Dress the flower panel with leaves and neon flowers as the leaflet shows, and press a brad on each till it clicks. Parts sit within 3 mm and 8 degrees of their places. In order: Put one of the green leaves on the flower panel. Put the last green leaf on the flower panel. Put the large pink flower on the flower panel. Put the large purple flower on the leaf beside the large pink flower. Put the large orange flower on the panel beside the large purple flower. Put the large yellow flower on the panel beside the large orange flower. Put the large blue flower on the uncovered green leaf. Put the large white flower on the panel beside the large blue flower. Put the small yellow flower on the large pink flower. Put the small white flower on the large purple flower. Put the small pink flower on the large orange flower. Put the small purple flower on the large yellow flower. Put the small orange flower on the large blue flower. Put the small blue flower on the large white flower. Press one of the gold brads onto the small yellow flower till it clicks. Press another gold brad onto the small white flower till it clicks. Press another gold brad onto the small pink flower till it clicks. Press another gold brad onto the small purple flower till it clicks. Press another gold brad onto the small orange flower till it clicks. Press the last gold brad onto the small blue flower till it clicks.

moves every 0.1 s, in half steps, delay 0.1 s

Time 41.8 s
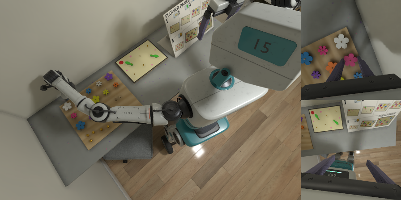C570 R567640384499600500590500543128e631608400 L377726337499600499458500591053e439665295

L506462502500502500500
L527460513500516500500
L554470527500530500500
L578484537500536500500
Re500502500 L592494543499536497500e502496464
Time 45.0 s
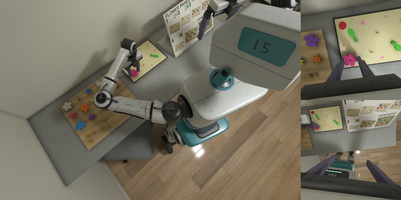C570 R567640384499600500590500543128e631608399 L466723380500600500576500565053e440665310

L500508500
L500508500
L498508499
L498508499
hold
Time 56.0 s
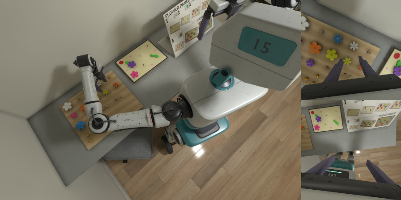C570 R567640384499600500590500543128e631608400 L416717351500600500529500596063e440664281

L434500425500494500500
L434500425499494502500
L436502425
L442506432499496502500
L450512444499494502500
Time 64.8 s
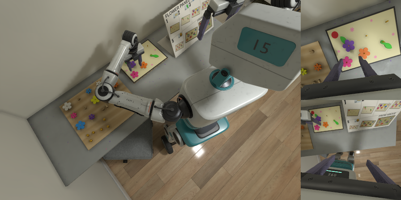C570 R567640384499600500590500543128e631608399 L466717386499600501584500555063e442662318

L419500429498470499500
L418500431498470499500
L420500432498468499500
L421500430499468502500
L419500429499468502500
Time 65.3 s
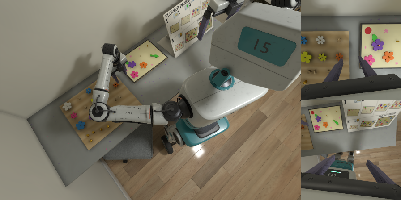C570 R567640384499600500590500543128e631608400 L444717367500600501564500577063e439663295

L417500428500468500500
L417500428498468499500
L418498431497468501500
L418500431499468502500
L420504432499470502500
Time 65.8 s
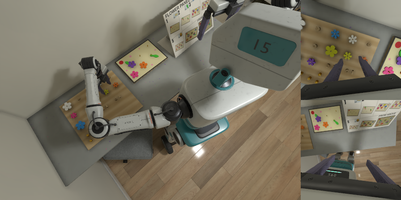C570 R567640384499600500590500543128e631608400 L422717348500600500538500593063e440663278

L429508437499470502500
L440512447500470500500
L460516466500476500500
L477518482499484502500
L492514492
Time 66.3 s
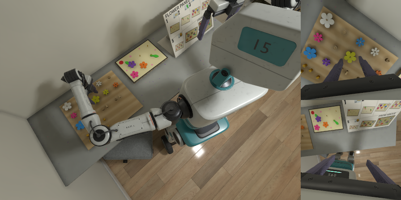C570 R567640384499600500590500543128e631608400 L406720335500600500513500599063e443663270

hold
L500500500
hold
hold
L499512502
L499526502
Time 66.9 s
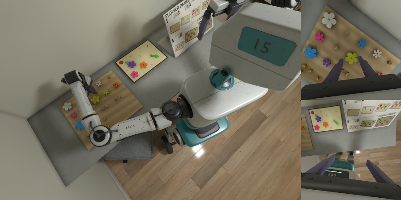C570 R567640384499600500590500543128e631608400 L405722334499600500511500599063e443663269

L500526500
L500518500
L500510500
hold
L500502500
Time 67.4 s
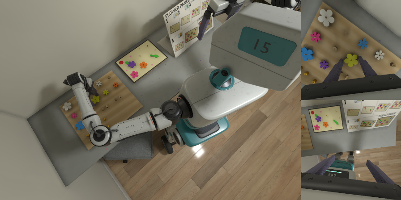C570 R567640384499600500590500543128e631608400 L405726334499600500511500599063e443664269

L500502500500500500481
hold
hold
hold
hold
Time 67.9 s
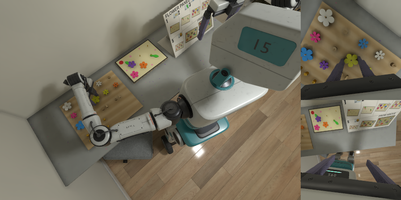C570 R567640384499600500590500543128e631608400 L405727334499600500511500599053e443664269

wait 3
L500480500
L503462503
L519460523
L536470548
L553484566500502500500
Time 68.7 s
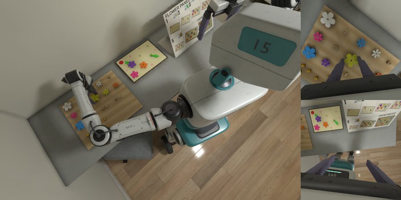C570 R567640384499600500590500543128e631608399 L408720337499600500511500599053e442663272

Re500502500 L561492576e487496547
L564498579500502500500
L564498581500502500500
L564500579501502498500
L564500579501502498500
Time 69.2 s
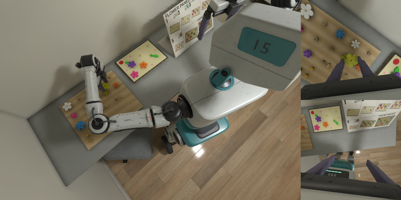C570 R567640384500600500590500543128e631608399 L423718356498600499513501599053e439663284

L564500579
L566500580500502500500
L566500580
Re500500500 L564500579503502499500e509494576
L564502579503502499500e514494575
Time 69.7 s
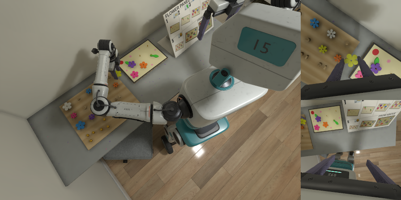C570 R567640384500600500590500543128e631608399 L441718378499600499514501599053e439664304

L564500579e519496578
L564500579500502500500
L564498579
L564500579502502501500
L563502577
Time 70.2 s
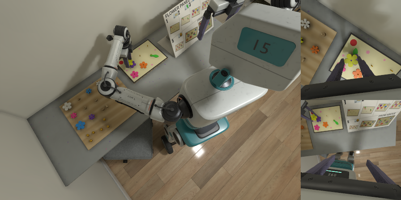C570 R567640384500600500590500543128e631608399 L458718399499600499516501599053e446662326

L557506570502502501500
L549508560
L535512541
L520516524503502499500
L509516510
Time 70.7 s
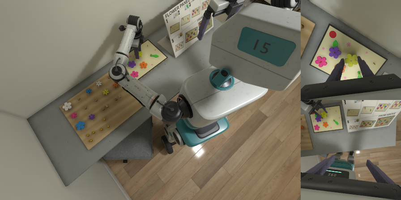C570 R567640384499600500590500543128e631608399 L473720416499600499517501599053e456662344

L501510503
L500504500
hold
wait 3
L500502500
L500506500
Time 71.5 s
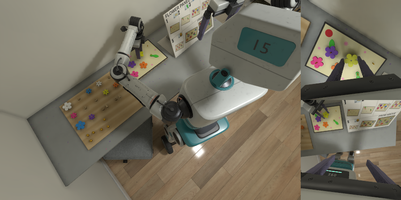C570 R567640384499600500590500543128e631608399 L474722417499600500518500598053e457664344

L500508500
L500508500
L500508500
L500508500
L500508500
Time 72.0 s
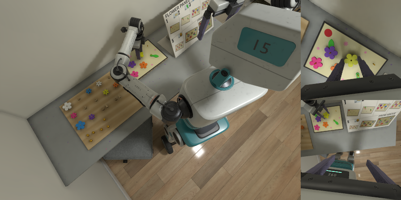C570 R567640384499600500590500543128e631608399 L474724417499600500518500598053e457665344

L500508500
hold
hold
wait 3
L500508500
L500512500500500500514
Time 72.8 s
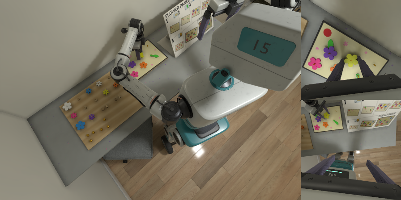C570 R567640384499600500590500543128e631608399 L474725417499600500518500598053e457665344

L500510500500500500510
hold
hold
hold
hold
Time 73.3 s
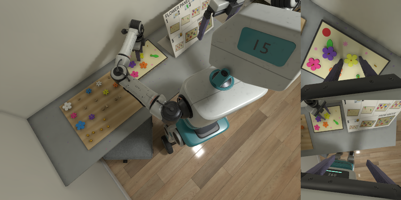C570 R567640384499600500590500543128e631608399 L474727417499600500518500598063e457666344

hold
hold
L500480500
L498460495
L484454476500496500500
L467458454500492500500
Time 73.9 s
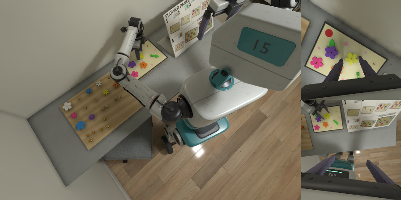C570 R567640384499600500590500543128e631608399 L474722416499600500518500598063e456664344

L451472432500490500500
L442488417498490499500
L438498411498492499500
L438500409498492499500
L438502409498490499500
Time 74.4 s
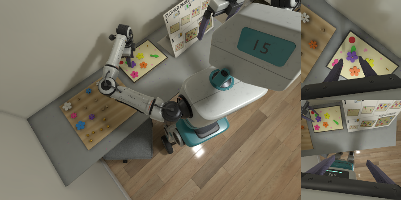C570 R567640384499600500590500543128e631608399 L457717394499600501508499600063e443663320

L437502408498490499500
L437500408498492499500
L438498409498492499500
L438498409497490501500
L437500408497490501500
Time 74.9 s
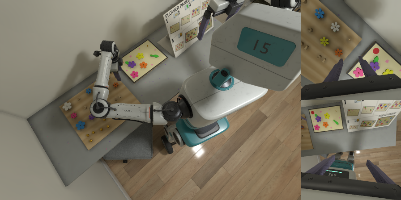C570 R567640384499600500590500543128e631608399 L440717369499600500499500600063e439664294

L436500410500490500500
L438500411500490500500
L438498411498492499500
L438500411498492499500
L438502409497490501500
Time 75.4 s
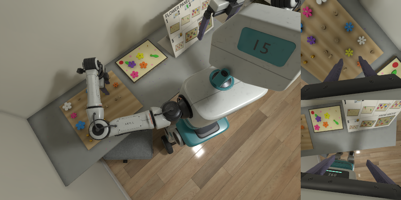C570 R567640384499600500590500543128e631608399 L423717344500600500491500600063e442663272

L437502408499490502500
L438500411500492500500
L438500411500490500500
L438502411499490502500
L437502408497490501500
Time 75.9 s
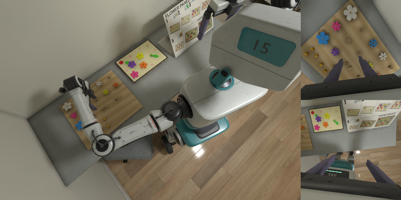C570 R567640384499600500590500543128e631608399 L407717322500600500483500599063e446662260

L437500408497492501500e513504475
L438502411499492502500e508504482
L445506420499490502500e505502487
L453512432499490502500e503500493
L468518456
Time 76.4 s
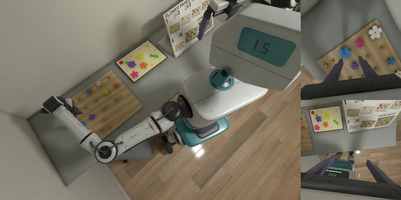C570 R567640384499600500590500543128e631608399 L391718299500600500474500597063e450663254

L481518477499496502500
L491512490
L497504497
hold
hold
hold
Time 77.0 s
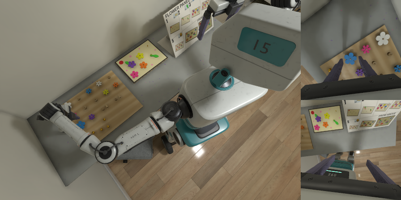C570 R567640384499600500590500543128e631608399 L387721294499600500472500596063e450663253

L502514501
L503526499
L501524498
L500518500
L500510500
